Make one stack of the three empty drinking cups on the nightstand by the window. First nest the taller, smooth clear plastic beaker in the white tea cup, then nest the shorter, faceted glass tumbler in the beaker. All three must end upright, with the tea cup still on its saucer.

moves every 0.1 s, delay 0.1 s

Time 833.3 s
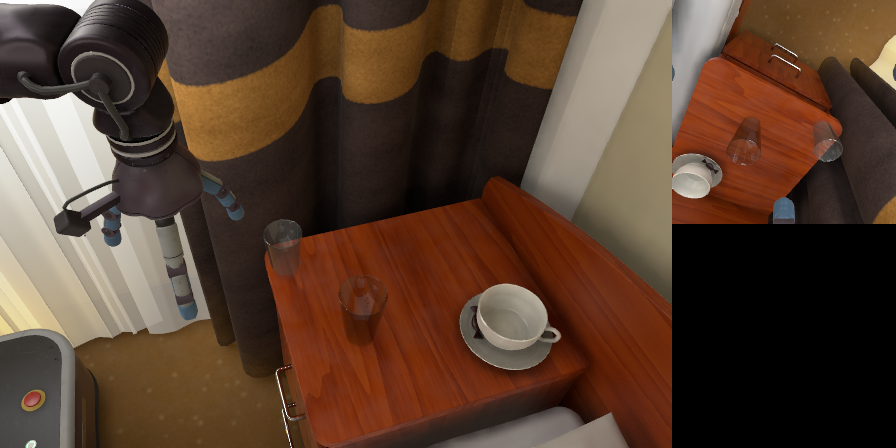C548 R459624346500600500471500596142t500418647i571541647m429541647e434562347

hold
R503500502500505498500t500506500i495497500m505497500
R509500504500513495500t500512500i490494500m510494500
R516499508501524491500i490494500m510494500
R523498511503535487500t500504500i499500500m501500500
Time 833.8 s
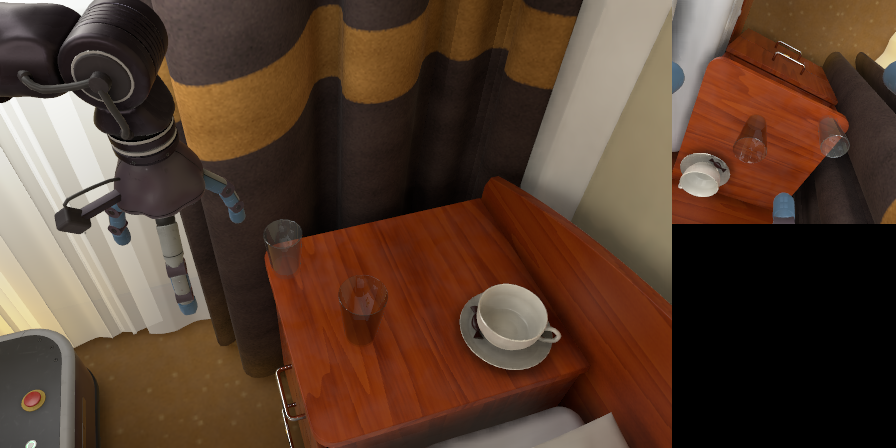C548 R461624347504600500481501598127t500429647i562535647m438535647e434562348

R529497514505543485500t500506501i491495502m509495502
R531495515508547483500t500497500i498499500m502499500
R532493516510548483500t500501499i498499499m502499499
R532491515512548483500t500500499i500500499m500500499
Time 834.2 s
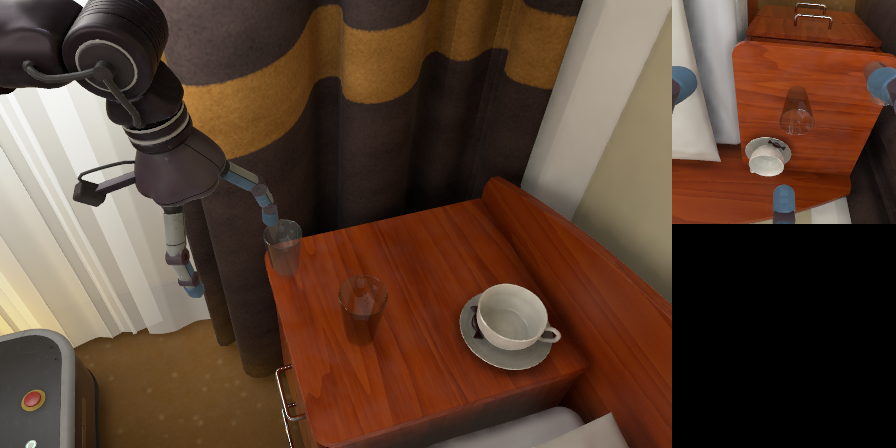C548 R471622351521598500528494596121t500429647i558534648m442534648e433562351

R533490516515547483500t500515501i484491501m516491501
R533488516517546483500t500502500i500500499m500500499
R533487515520545483500
R532485515522545483500
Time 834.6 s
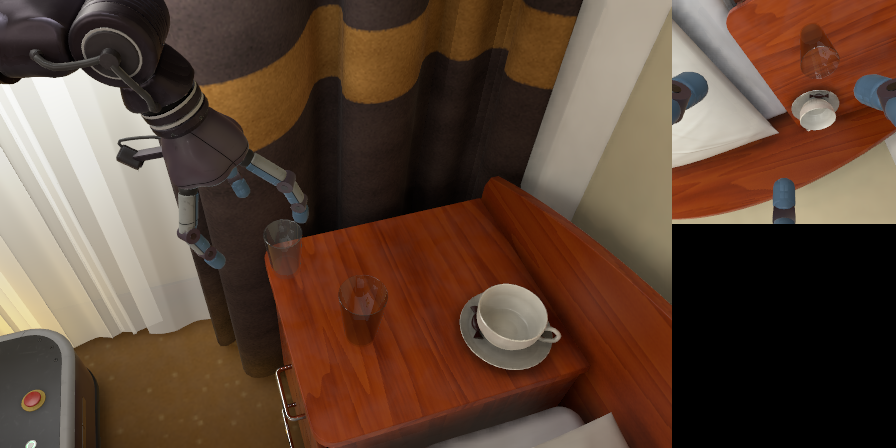C548 R482619356538592501567471569111t500435647i554531647m446531647e433562355

R532483515524544483500
R532481516526542483500i502501500m498501500
R533480516529541484500
R533479515531539484500
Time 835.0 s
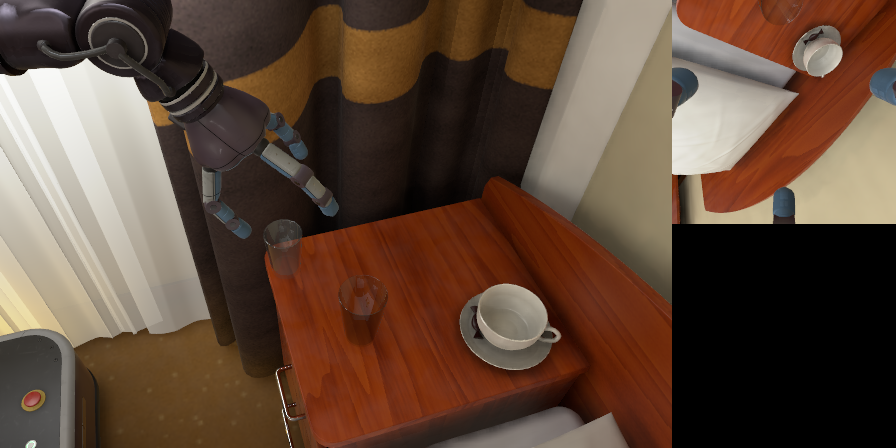C548 R492613361555583503581446522120t500432647i559534646m441534646e433562358

R533477515533538485500
R532476515534537485500
R532475516536535485500
R532474516538533485500
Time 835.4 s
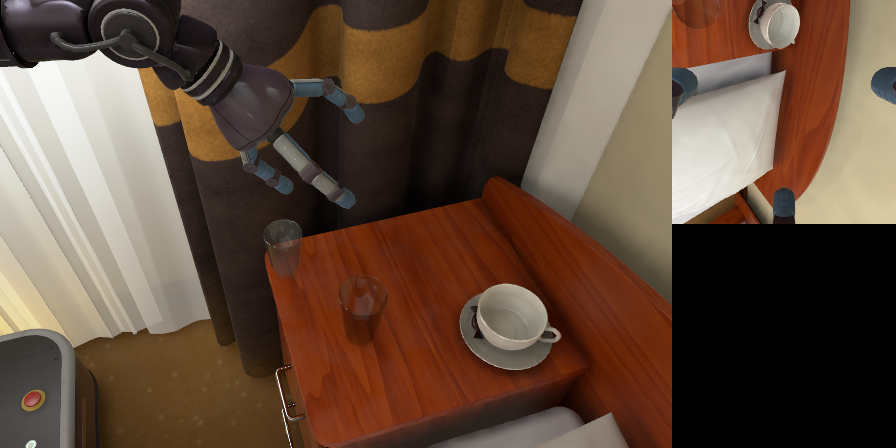C548 R503606366569572505570435469120t500432647i559534647m441534646e435562361

R531474515538530486500
R530474513537527487500
R525477511532522489500
R520482509526517492500
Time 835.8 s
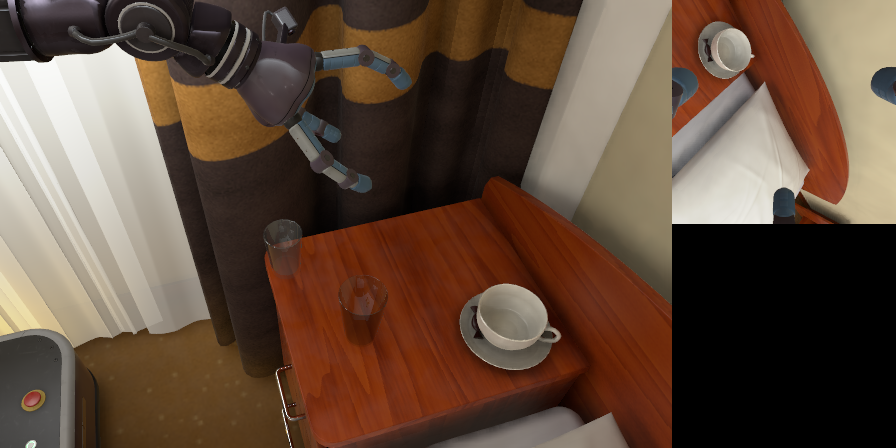C548 R512598370581559508545447428120t500432647i559534647m441534646e438562363

R513487506518511494500
hold
hold
hold
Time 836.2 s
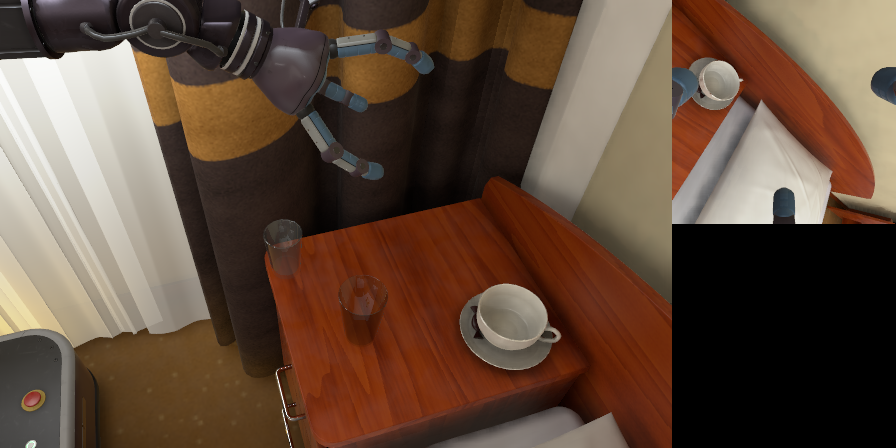C548 R516595372584553508535458417120t500432647i559534647m441534647e439562364

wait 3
R500502500
R500506500e500506500
R500512500e500511500
R500518500e501517500
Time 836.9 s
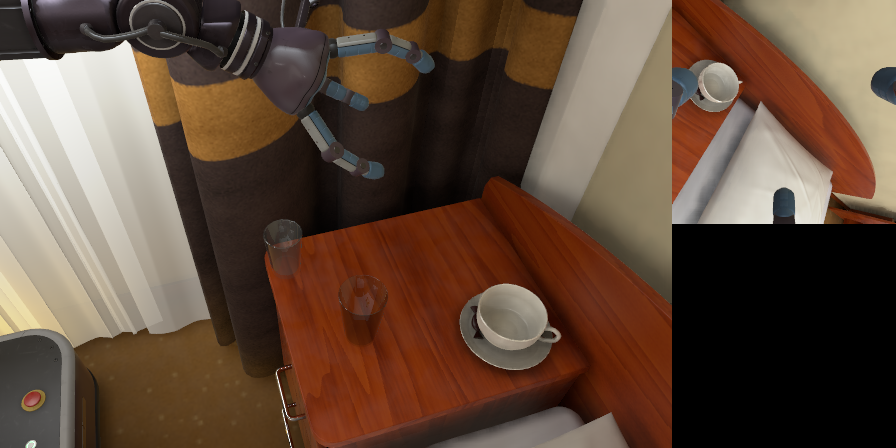C548 R516596372584553508535458416120t500432647i559534647m441534646e439564364

R500523500e501523500
R500528500e501527500
R500533500e502529500
R500537500e503531500
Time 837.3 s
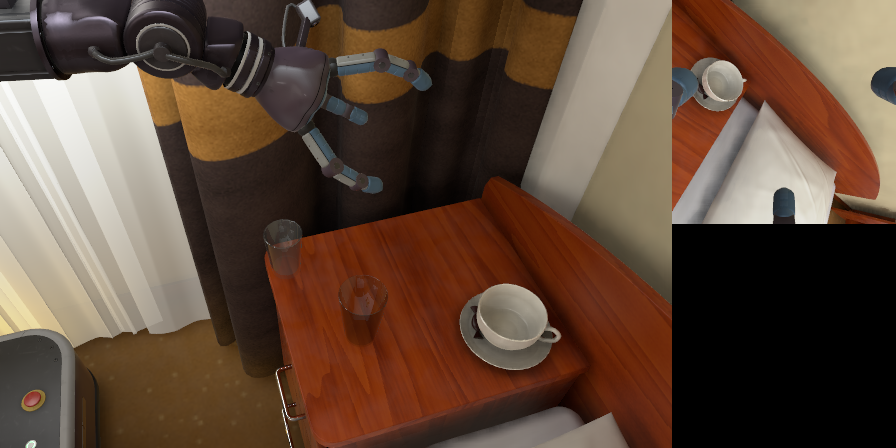C548 R516603372584553508535458416120t500432647i559534647m441534647e439571364

R500539500e503531500
R500537500e502531500
R500536500e502531500
R500535500e501531500
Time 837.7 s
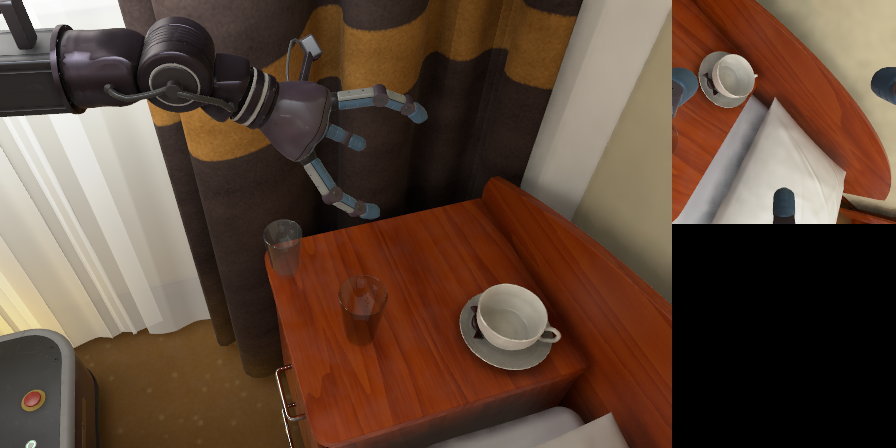C548 R516614372583555508536458417120t500432647i559534647m441534647e440581364

R500534500e501531500
R500534500e501531500
R500534500e501531500
R500534500e501531500
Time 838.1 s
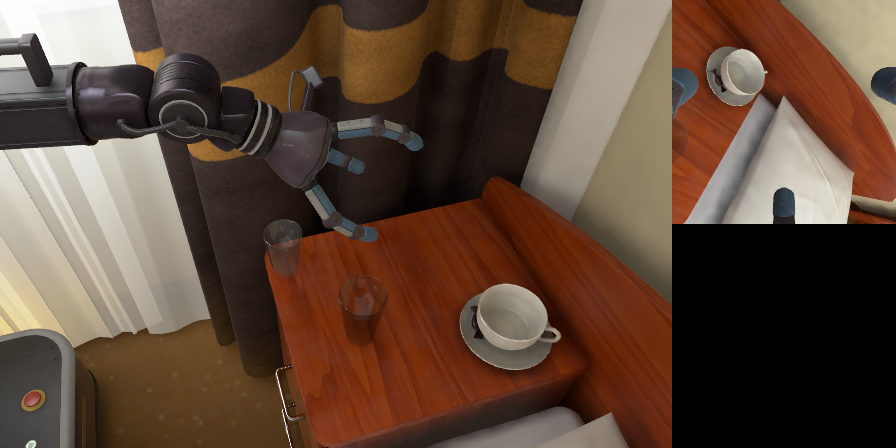C548 R516624372583555508536458417120t500432647i559534647m441534647e440591364

R500535500e501531500
R500535500e501531500
R500535500e501531500
R500535500e501531500
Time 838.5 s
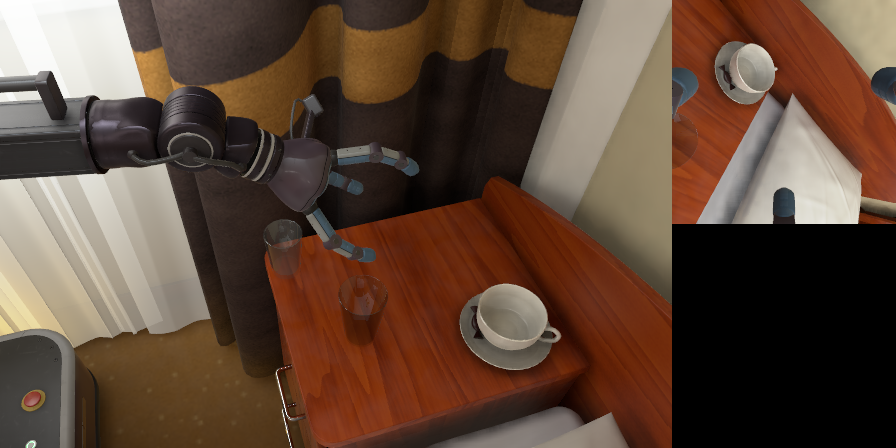C548 R516634372583555508536458417120t500432647i559534647m441534647e440601364

R500534500e501531500
R500536500e501531500
R500535500e501531500
R500536500e501531500
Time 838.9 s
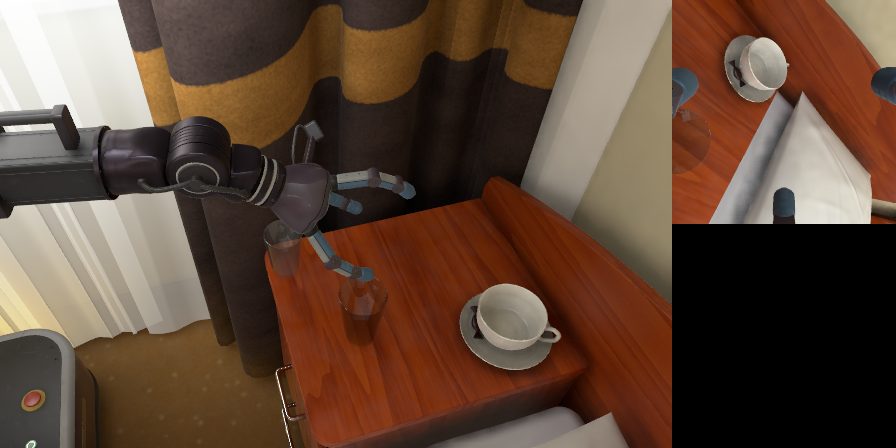C548 R516644372583555508536458417120t500432647i559534647m441534647e440611364

R500534500e501531500
R500535500e501531500
R500534500e501531500
R500535500e501531500
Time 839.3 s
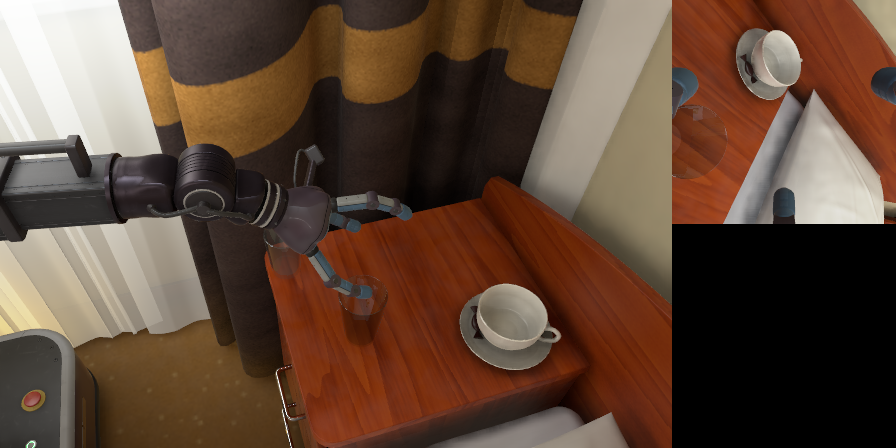C548 R516654372583555508536458417120t500432647i559534647m441534647e440621364

R500535500e501531500
R500534500e501531500
R500532500e500531500
R500528500e498531500
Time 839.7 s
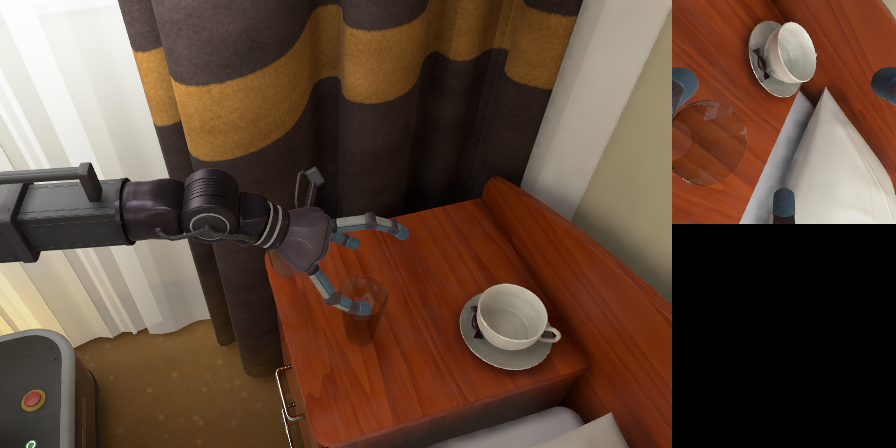C548 R516664372583555508536458417120t500432647i559534647m441534647e440631364

R500522500e499525500
R500516500e499518500
R500509500
hold
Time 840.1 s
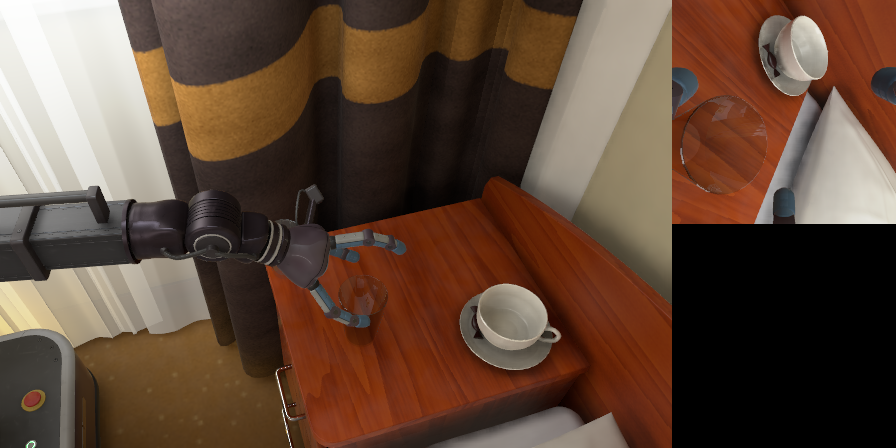C548 R516670372584553508535458416120t500432647i559534647m441534647e439638364

hold
hold
R501504500500500502500
R502509500500500505500
R503514501499500508500
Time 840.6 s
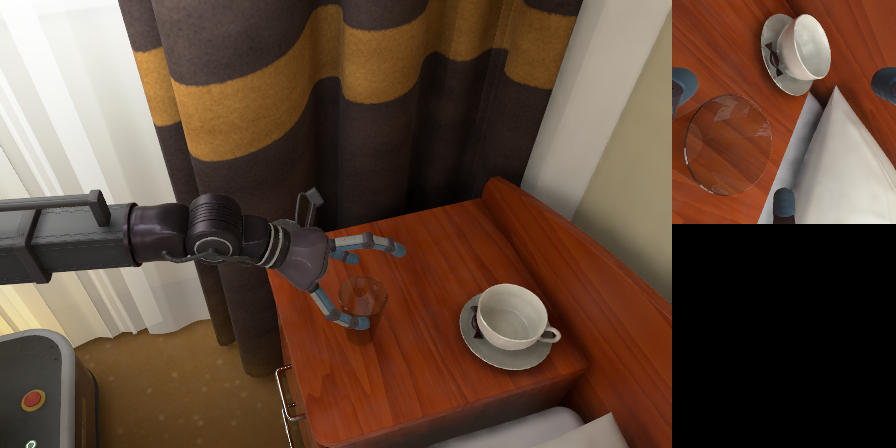C548 R516671372584554508535458416120t500432647i559534647m441534647e440638364

R503518501499500511500
R503521501499500513500
R503521501499499513500
R503518500499499511500
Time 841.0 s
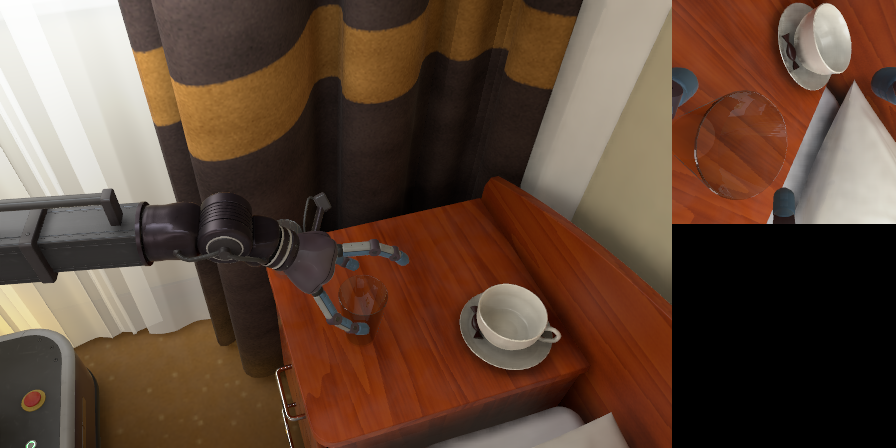C548 R517677372577563508540461417120t500432647i559534647m441534647e445638365

R502514500499500509500
R501509500499500506500
hold
hold
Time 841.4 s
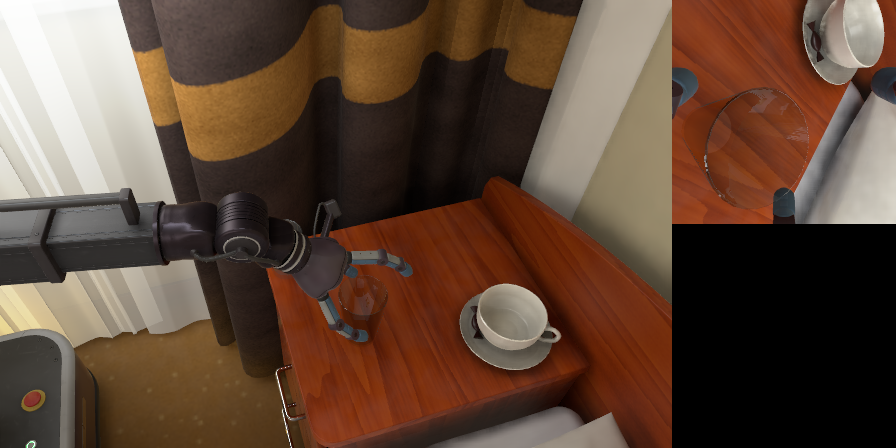C548 R517681372571570508544464417120t500432647i559534647m441534647e449638365

hold
hold
Rt500507501m506496501
Rt500512502m509495501
Rt500512502m509495501
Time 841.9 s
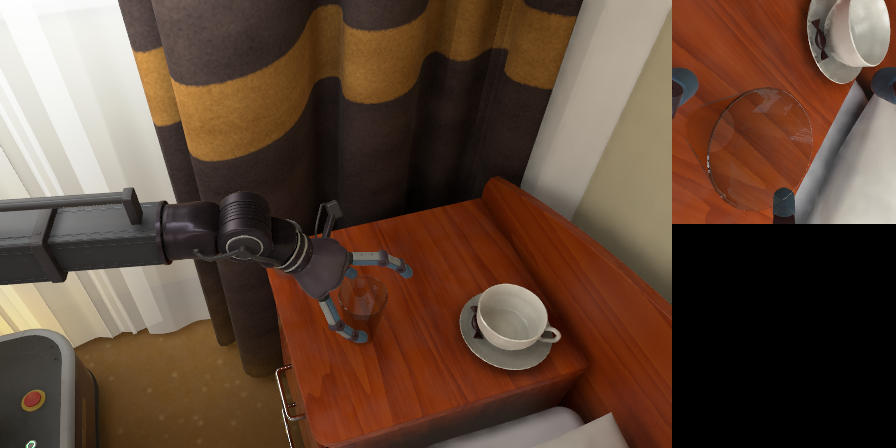C548 R517682372570571507544465417116t500435647i559534647m443533647e449638365

Rt500510501m509495501
Rt500506500m509495500
Rt500504499m509495500
Rt500503499m508495500
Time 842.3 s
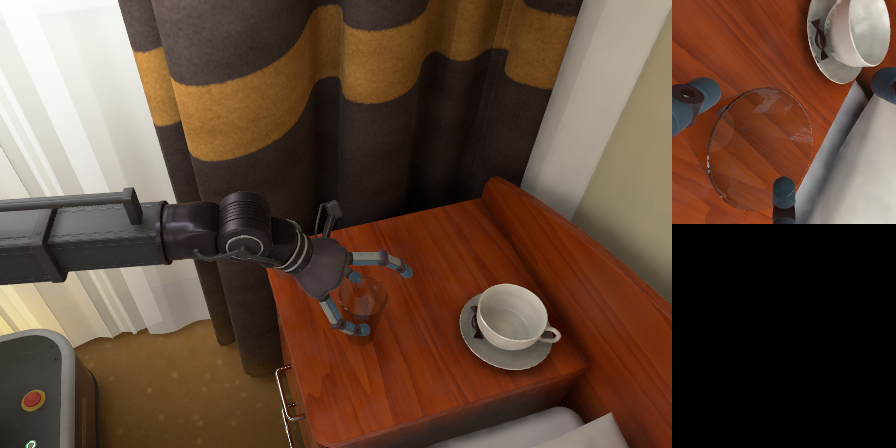C548 R517682372570571507544465417100t500448648i559534647m454526648e449638365

Rt500503499m507496499
Rt500504499m506496499
Rt500505499m507496499
Rt500507499m508494499
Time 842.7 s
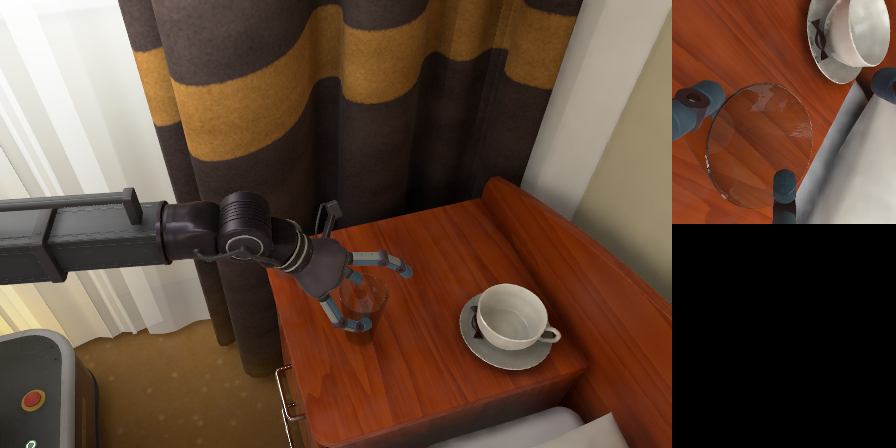C548 R517682372570571507544465417094t500449647i559534647m460524647e449638365

Rt500509499m507493499
Rt500510499m506491499
Rt500511499m505490499
R500499500
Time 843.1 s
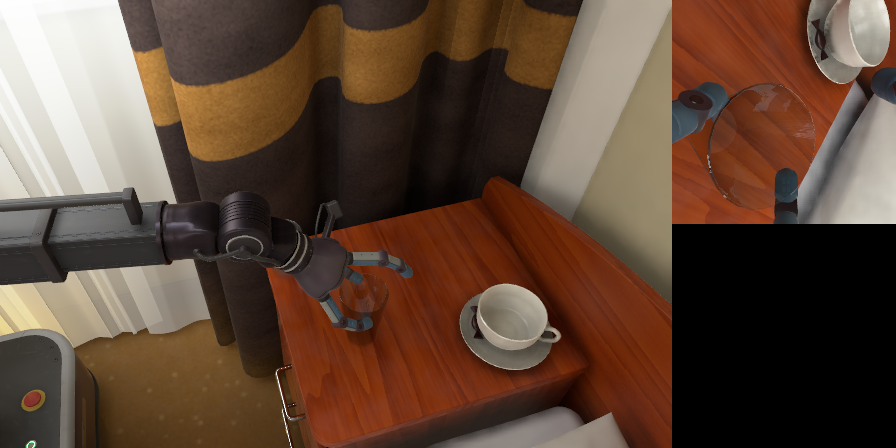C548 R517682372571571507544465417093t500451647i559534647m461525647e449638365

R500495500e500496500
R500487500e500488500
R500478500e499479500
R500469500e498473500
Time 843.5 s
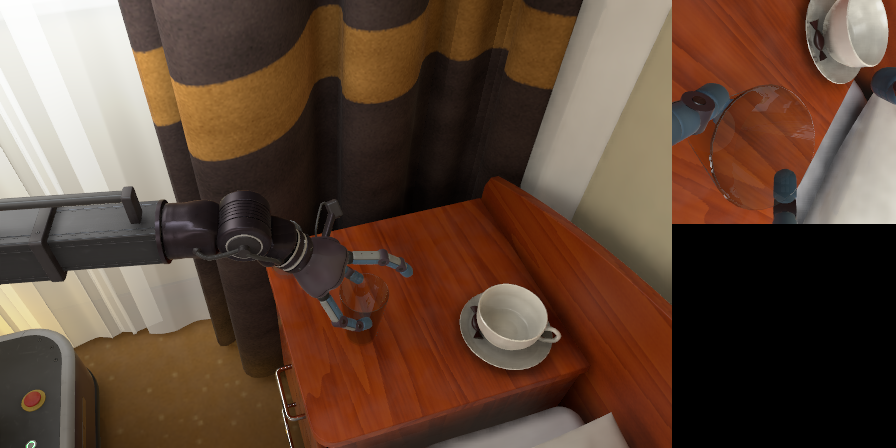C548 R517680372571570507544465417093t500452647i559534647m460524647e449636365

R500463500e496470500
R500462500e496469500
R500463500e498469500
R500466500e500469500
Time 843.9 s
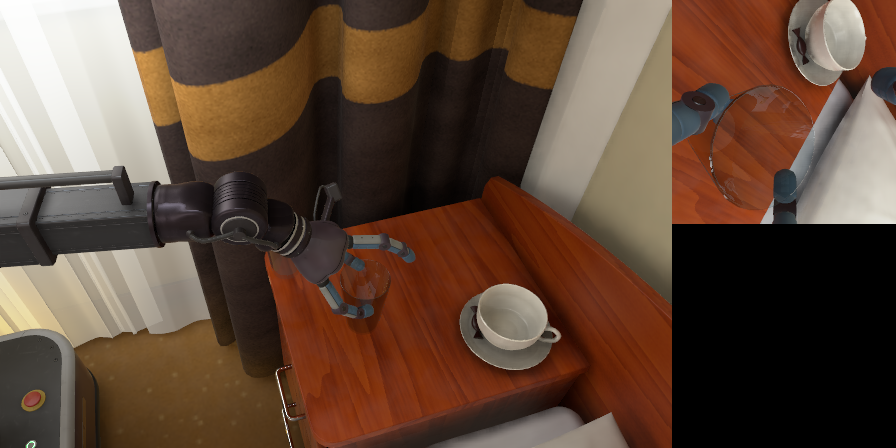C548 R517670372572569508543464417093t500452647i559534647m460524647e448626365

R500472500e503470500
hold
hold
hold
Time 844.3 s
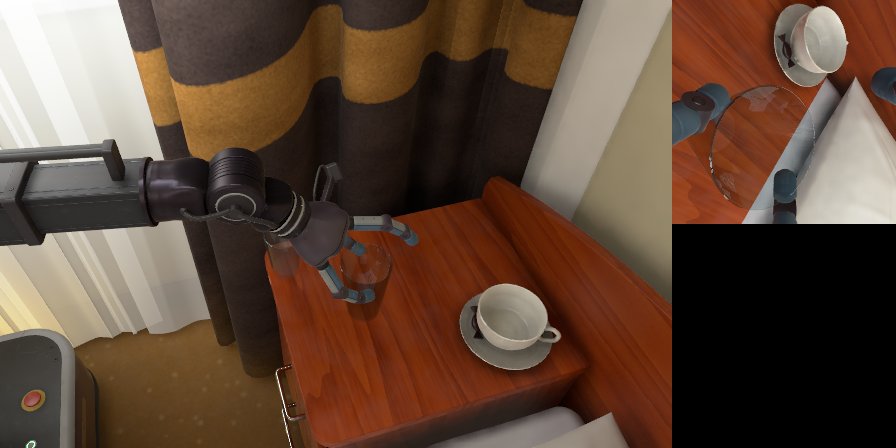C548 R517662372571570507544465417093t500452647i559534647m460524647e449618365

hold
hold
R511499500
R525499500
R543500500
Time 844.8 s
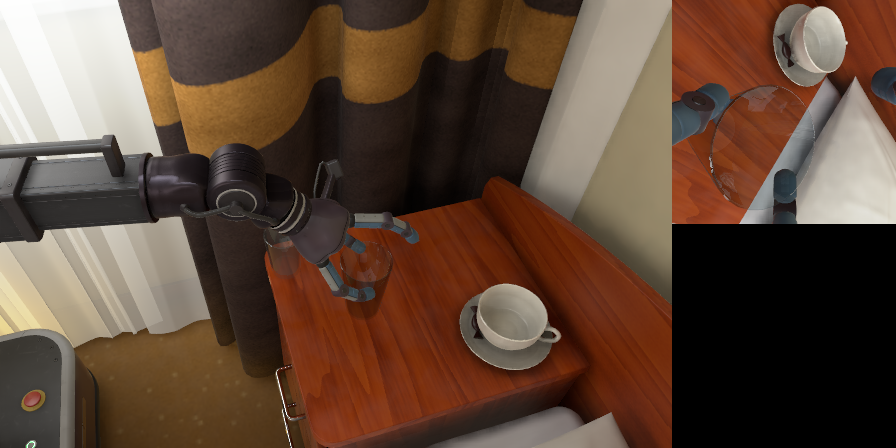C548 R518661372571570507544465417093t500452647i559534647m460524647e451618365

R556500500500501500500
R564500500
R568500500
R569499500500501500500
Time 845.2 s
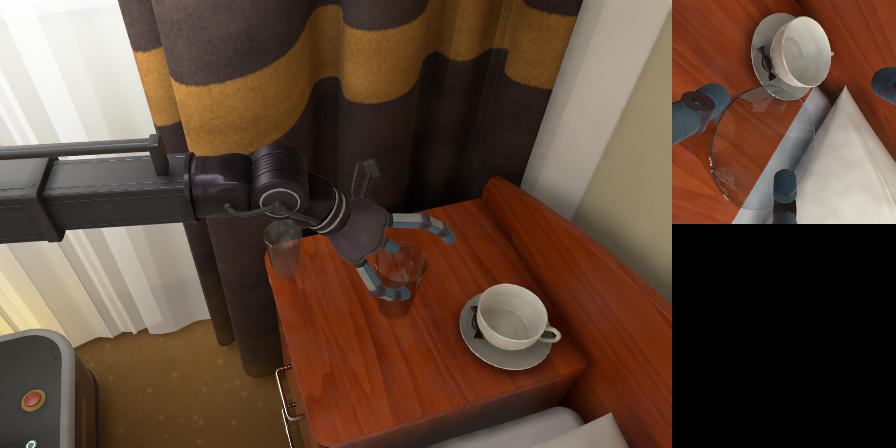C548 R535661372571570507543465417093t500452647i559534647m460524647e469618365

R569499500
R569499500500501500500
R569499500500501500500
R566499500
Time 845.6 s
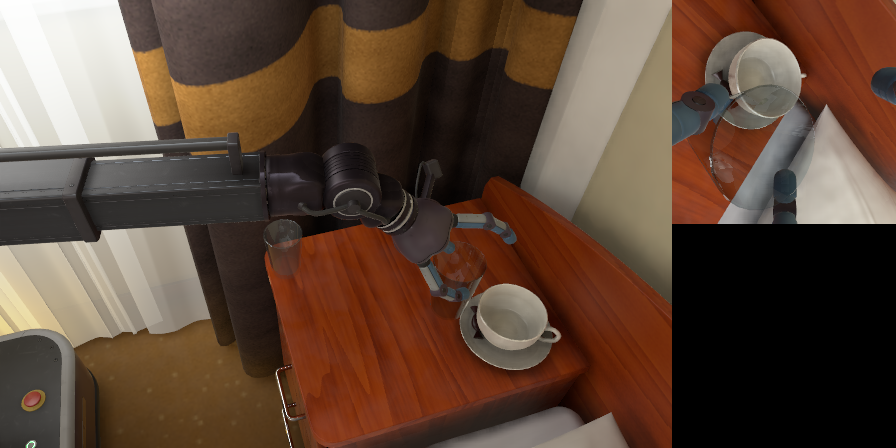C548 R556661372571570506543465417093t500452647i559534647m460524647e491618366

R560499500500501500500
R548499500
R536499500
R522499500
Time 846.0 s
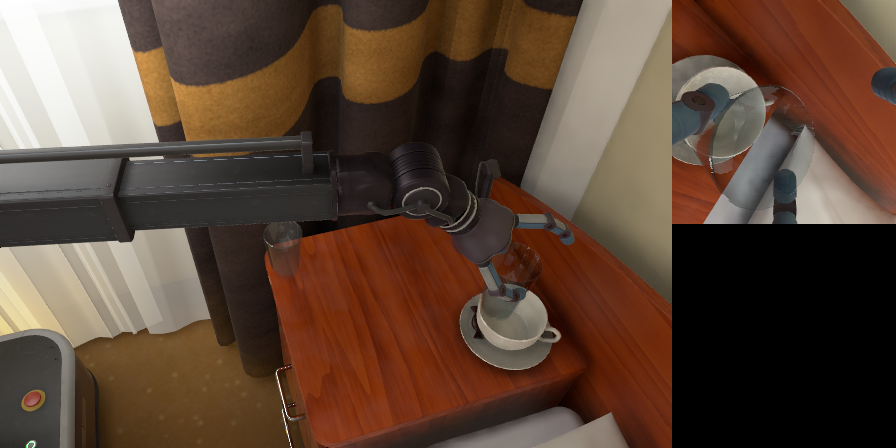C548 R574662372571570506542465416093t500452647i559534647m460524647e507618366

hold
hold
hold
hold
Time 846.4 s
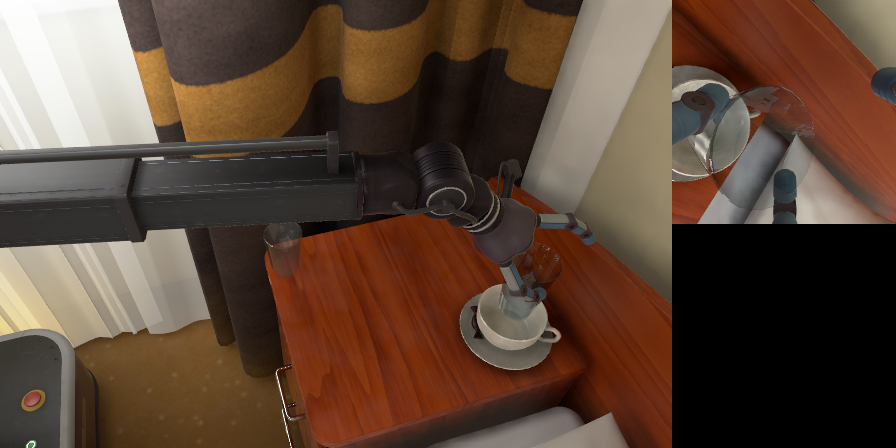C548 R578661372571570506542465416093t500452647i559534647m460524647e510618366

R500500500
R500505500e500505501
R500513500e500513501
R500523500e501521501
R500532500e502528501
R500537500e503531501
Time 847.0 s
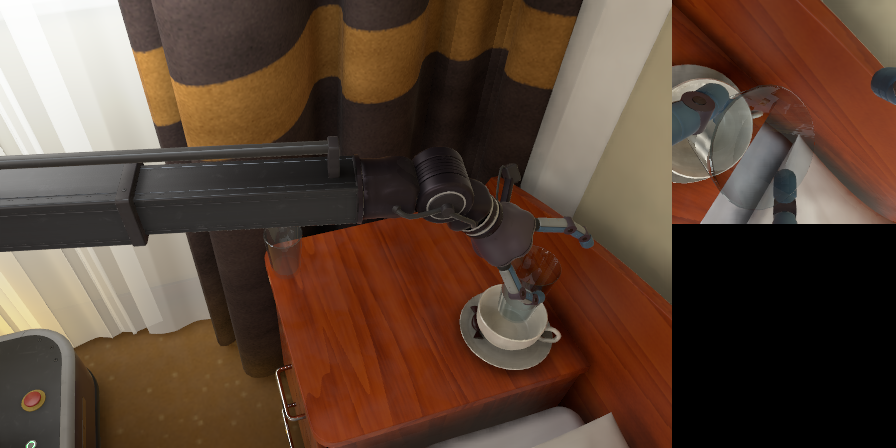C548 R578665372571571506542465416093t500452647i559534647m460524647e510623366

R500537500e503531501
R500534500e501531501
R500527500e497530500
R500518500e497521500
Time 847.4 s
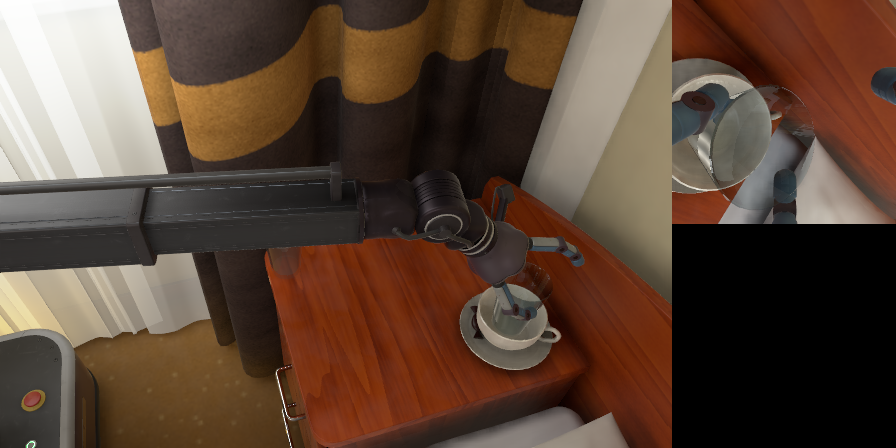C548 R578676372570571506542465416093t500452647i559534647m460524647e510633367

hold
hold
hold
hold
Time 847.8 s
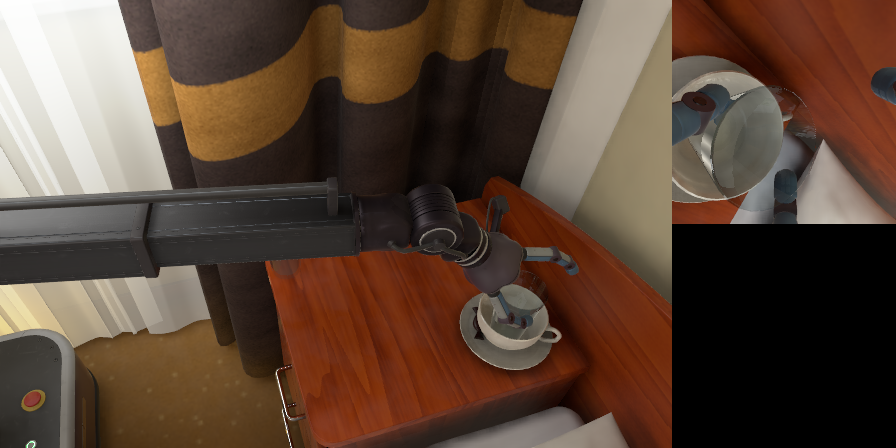C548 R578679372571570506542465416092t500453647i559534647m460525647e510636366

Rt500500499m502497500
Rt500500499m501499500
Rt500499500m499500500
Ri501501500
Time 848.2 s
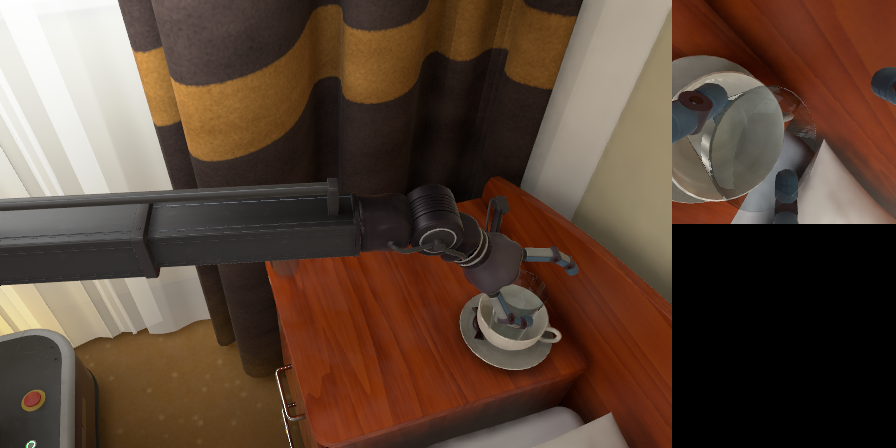C548 R578679372571571506542465416094t500451646i559534647m460526647e510636367

Rt500499501i502501500m498501500
Rt500498500i503502500m497501500
Rt500493500i506503500m492503500
Rt500484500i509505500m485507500
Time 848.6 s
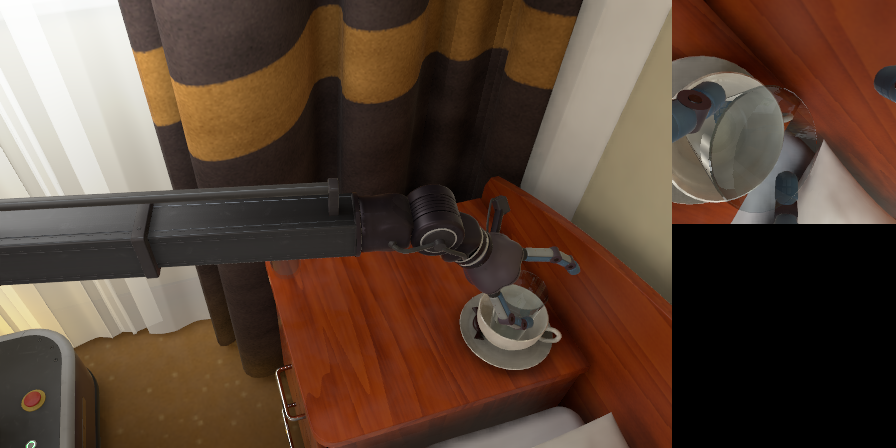C548 R578679372571571506542465416101t500448647i562536647m457527647e510636367

Rt500482500i509505500m483508499
hold
hold
Ri499500500
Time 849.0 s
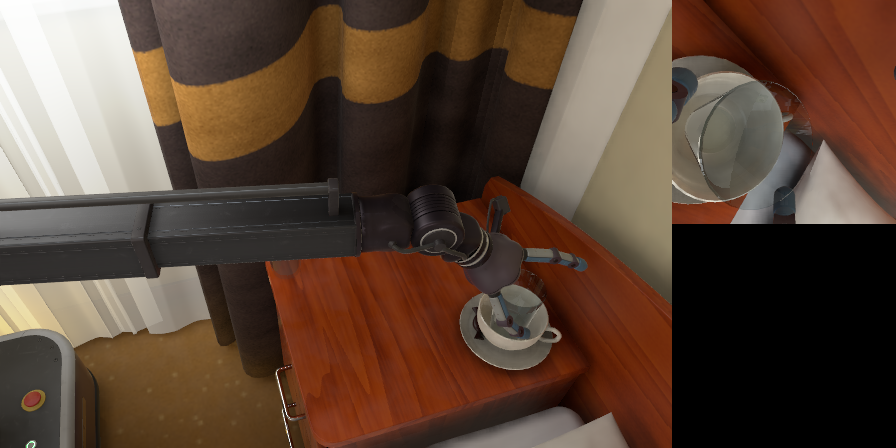C548 R578679372571570506542465416131t500431647i571541646m441535647e510636366

R498499500i498499500
R487498500500500498500i497498500
R473496500500498497500i497498500
R453493502500495496500i496498500
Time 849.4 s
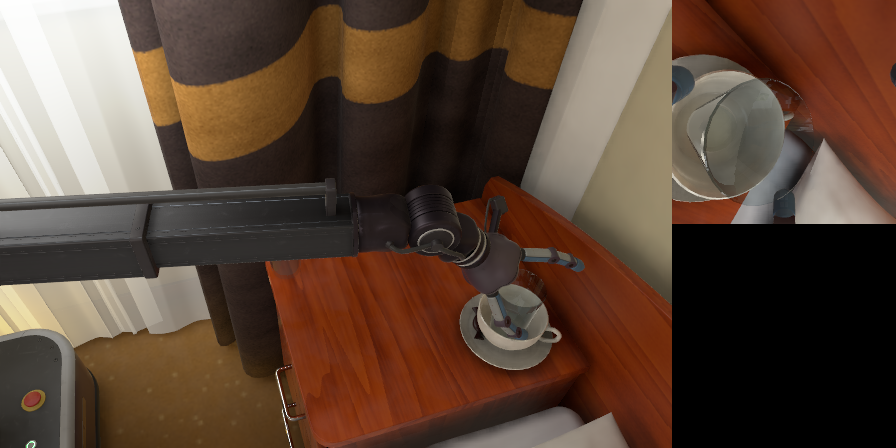C548 R576679372572570506542464416129t500430647i568539647m440535646e507636366

R439491505501491494500i496498500
R429490510501486494500i496498500
R426491514501482494500i497498500
R426492518501479495500i497498500
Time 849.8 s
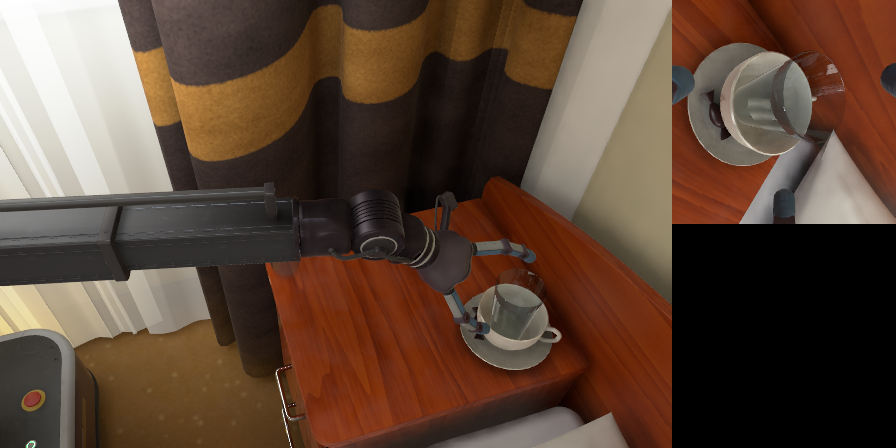C548 R556676375574565515550462422125t500430647i563537647m440535646e485636363

R426493521501477496500
R427494524502476496500
R428494527502474497500
R429496529502473498500
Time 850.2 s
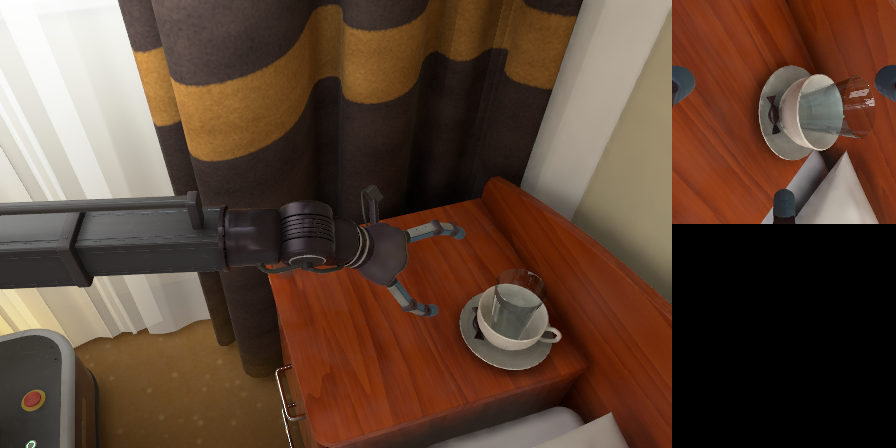C548 R533674382571562534566461436124t500430647i561535647m440535646e464636360

R430497530501473498500
R431498532500473499500
R432500534500474500500
R433501536500475501500
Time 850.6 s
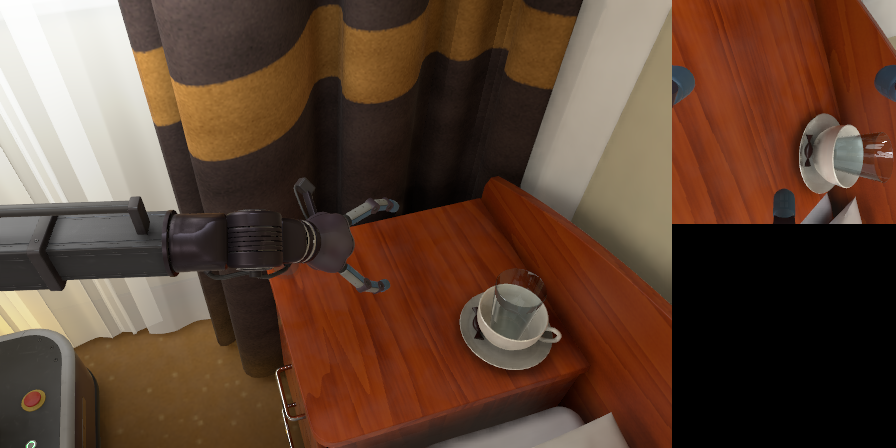C548 R511673393559561553580460456124t500430647i561535647m440535646e450636359

R434503536499477502500
R438505535497480502500
R444507533496484503500
R455508528496489503500
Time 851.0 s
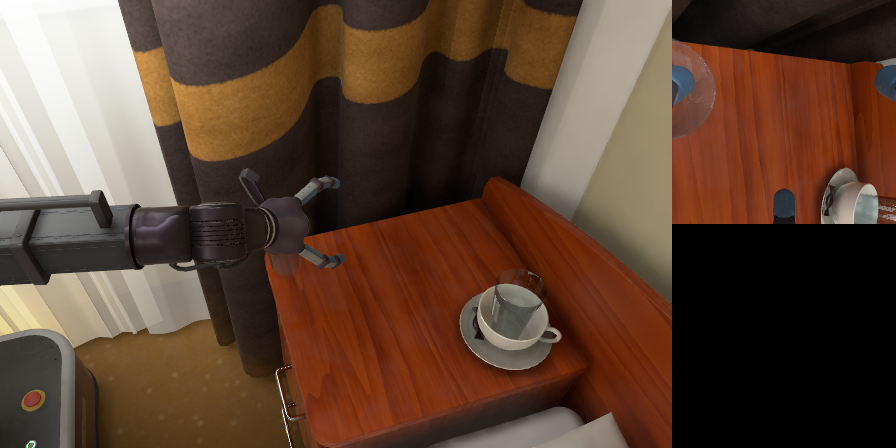C548 R491675404545563564589460476124t500430647i561535647m440535646e438636363

R466507521497494503500
R479505513498497502500
hold
hold
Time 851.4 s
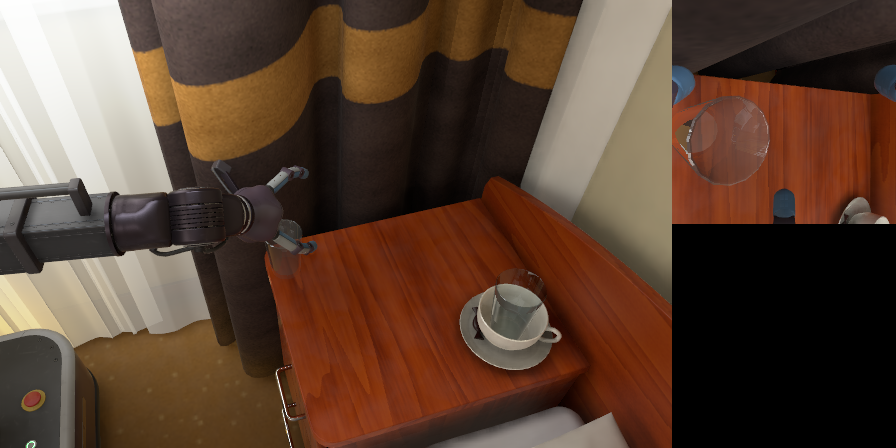C548 R482676409540566564591462482124t500430647i561535647m440535646e433636367

hold
hold
R500503501498500501500t500502500i498499500m503498500
R500506501496500502500t500504500i496498500m505497500
R500511501494500504500
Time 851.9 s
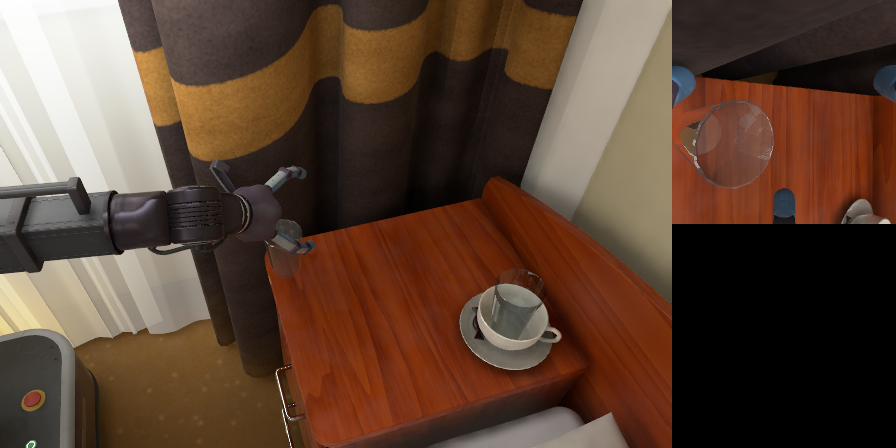C548 R482677410539567563591463483120t500432647i560534647m442534646e433636367

R501514501492500505500t500503500i496498500
R501515501491500506500t500502500
R501515501491500506500t500499500m503498500
R501513501492500506500t500506501i490494501m511494501
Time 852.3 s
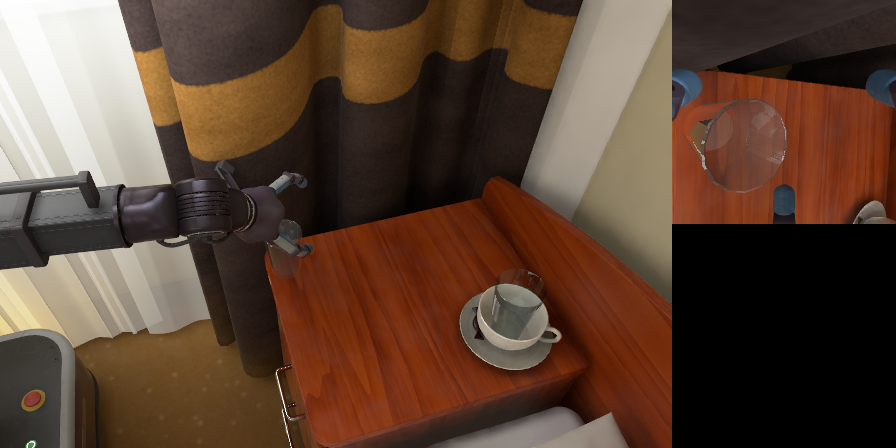C548 R482682410535574557593466486113t500435647i556533647m445532646e436636371

R500510501493500504500t500500499i499499500m501499500
R500507501t500501500m497502500
hold
R500501500499500501500
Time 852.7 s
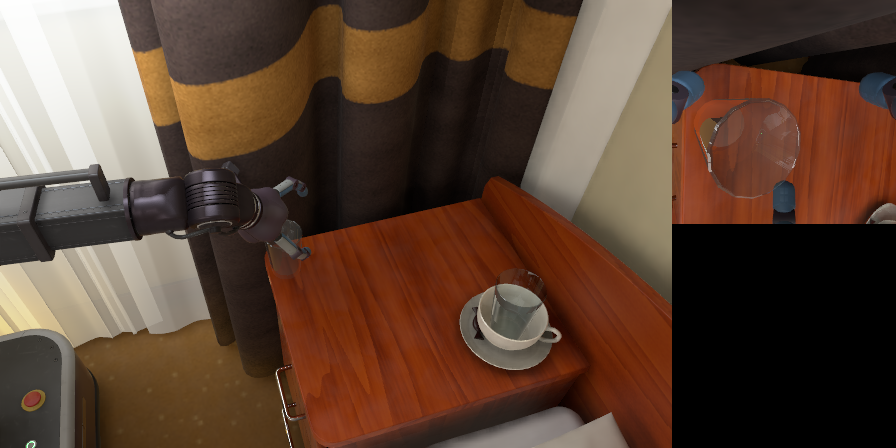C548 R482684410533579552594469488110t500436647i554531647m446531647e437636373

hold
hold
hold
Rt500516501m511493501
hold
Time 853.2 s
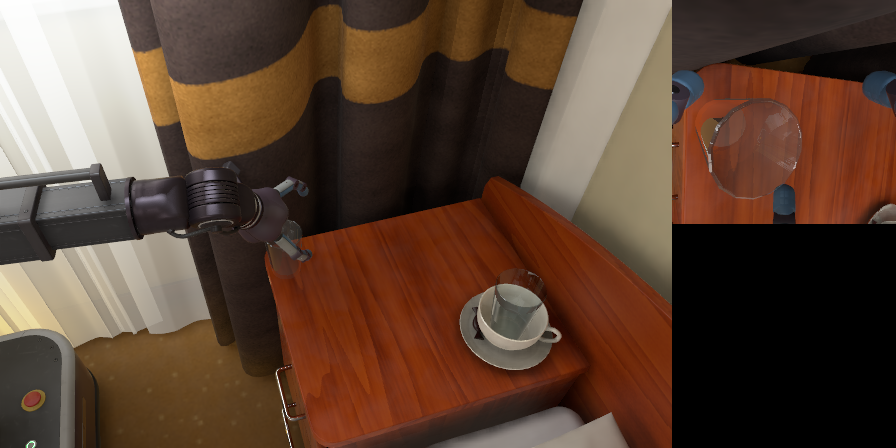C548 R482684410532579552594469488109t500439647i555531647m446531647e438636373

Rt500515501m511493501
Rt500509499m511494500
Rt500506499m511494500
Rm509495499
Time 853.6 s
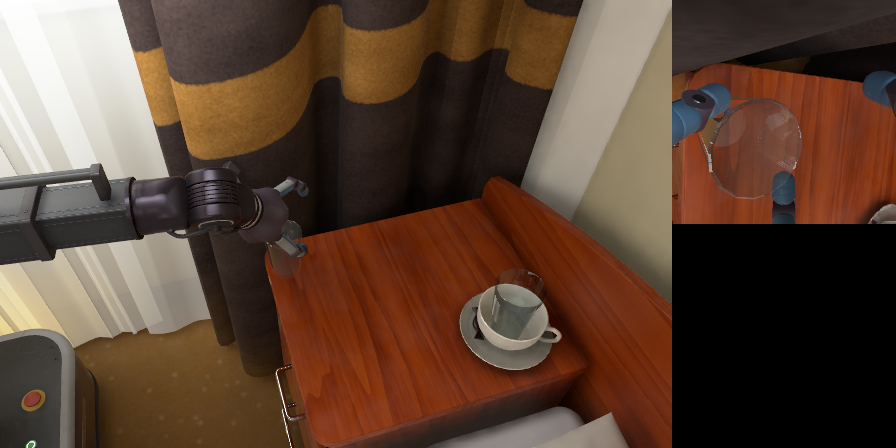C548 R482684410532579552594469488087t500455647i555531647m460523648e438636373

Rt500503499m509494499
Rt500506498m510493499
Rt500507497m510492498
Rt500509497m509491498
